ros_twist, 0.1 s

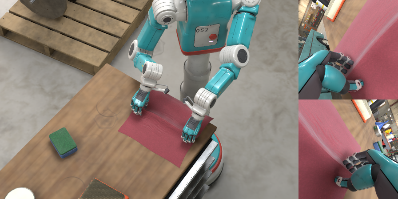R 282 -278 10, 0 -1 -100, 72 -69 1, 24, tips 10 11 82, 14 45 83, 3 45 83, -8 42 80, -19 43 72. L 416 -136 10, 1 -1 -100, -72 69 -1, 29, tips 10 -6 82, 14 -46 83, 3 -45 82, -8 -41 81, -19 -42 72. Camera 1287 -394 1522, -57 8 -82, 16 99 -1

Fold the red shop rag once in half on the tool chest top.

right_twist: {linear: {x: 0.000, y: 0.000, z: 0.000}, angular: {x: 0.00, y: 0.00, z: 0.00}}
right_gripper: {position: 0.013}
right_thumb: {thumb_x: 0.000, thumb_y: 0.011, thumb_z: 0.001}
right_index: {index_x: 0.000, index_y: -0.012, index_z: -0.009}
right_middle: {middle_x: 0.000, middle_y: -0.014, middle_z: 0.000}
right_ring: {ring_x: 0.000, ring_y: -0.024, ring_z: 0.000}
right_little: {little_x: -0.001, little_y: -0.025, little_z: 0.000}
left_twist: {linear: {x: 0.000, y: -0.002, z: -0.008}, angular: {x: 0.00, y: 0.00, z: 0.00}}
left_gripper: {position: 0.024}
left_thumb: {thumb_x: 0.000, thumb_y: 0.000, thumb_z: 0.000}
left_index: {index_x: 0.000, index_y: 0.018, index_z: -0.008}
left_middle: {middle_x: 0.000, middle_y: 0.012, middle_z: 0.000}
left_ring: {ring_x: 0.000, ring_y: 0.017, ring_z: 0.000}
left_little: {little_x: 0.000, little_y: 0.016, little_z: 0.000}
